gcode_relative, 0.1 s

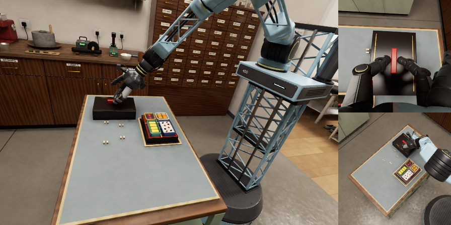R 829 -212 89, 58 -14 -80, -21 -98 2, 16, tips 0 -22 175, 30 123 158, 0 17 177, -30 124 158. Camera 1006 586 497, -46 -74 -49, -88 44 16

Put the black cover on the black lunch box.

G91 G1 X0.0 Y0.0 Z0.0 A0.0 B0.0 C0.0 S0.0
M100 (thumb) 0.0 3.3 -1.1
M100 (middle) 0.0 -4.8 -2.2
